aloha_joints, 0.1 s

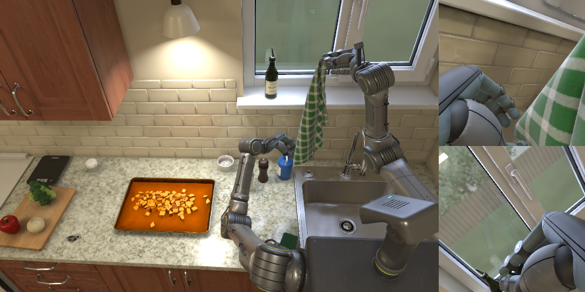R joints 94 -2 96 -2 -110 96, 701 84 1684, 58 74 -34, 79 -62 0, 0, tips 17 45 149, 26 61 150, 4 58 150, -15 58 144, -33 60 130. L joints 42 22 88 64 -76 34, 756 140 1189, -11 -80 -59, -99 14 0, 31, tips 18 -30 148, 25 -79 149, 5 -77 149, -15 -77 145, -33 -82 130. Torso joints 875. Camera -384 311 2292, 73 11 -68, 9 -99 -7
[0.731, 0.392, 1.540, 1.115, -1.334, 0.592, 0.27, 0.018, -0.030, 0.148, 0.025, -0.079, 0.149, 0.005, -0.077, 0.149, -0.015, -0.077, 0.145, -0.033, -0.082, 0.130, 1.637, -0.030, 1.668, -0.030, -1.922, 1.671, 0.00, 0.017, 0.045, 0.149, 0.026, 0.061, 0.150, 0.004, 0.058, 0.150, -0.015, 0.058, 0.144, -0.033, 0.060, 0.130, 0.875]

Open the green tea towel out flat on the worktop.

[0.731, 0.392, 1.540, 1.115, -1.334, 0.592, 0.20, 0.018, -0.034, 0.148, 0.025, -0.075, 0.149, 0.005, -0.072, 0.149, -0.015, -0.072, 0.145, -0.033, -0.076, 0.130, 1.637, -0.029, 1.668, -0.030, -1.922, 1.672, 0.00, 0.018, 0.058, 0.145, 0.024, 0.052, 0.147, 0.005, 0.055, 0.148, -0.015, 0.058, 0.144, -0.033, 0.061, 0.130, 0.875]
